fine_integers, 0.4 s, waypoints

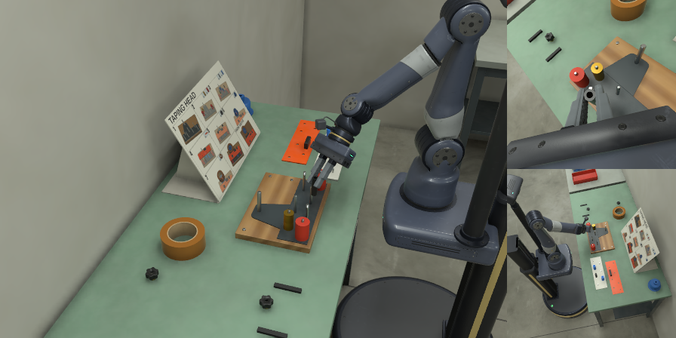R 365 202 151, 34 59 -73, 86 -50 0, 15. Base. Camera 167 1325 997, 26 -77 -58, -95 -31 -1
36478,20229,15109,-22765,-13062,-8947,1458,0,0,0

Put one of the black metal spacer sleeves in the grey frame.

37376,23328,14235,-22778,-13042,-8952,0,42,34,0
